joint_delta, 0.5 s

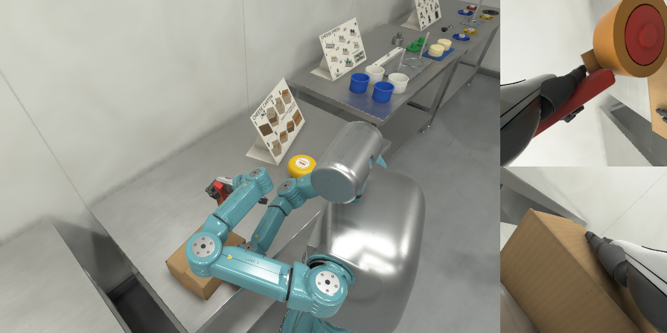R joints 58 -8 -92 78 -8 -80 90, 489 143 834, 37 5 -93, 92 11 37, 30, tips 56 104 74, 27 143 97, 4 154 102. L joints 101 14 -87 115 35 -109 32, 512 64 1108, 48 65 -59, -80 60 1, 0, tips 63 -98 78, 22 -41 76, 5 -43 70. Torso joints 303. Base. Camera 45 601 1946, 35 -63 -70, -89 -45 -4

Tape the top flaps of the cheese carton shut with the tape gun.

R510502519526545474469493t499500500i499495505m500490509 L418780565611504707514500t501502502i500501493m500499493 B500500500
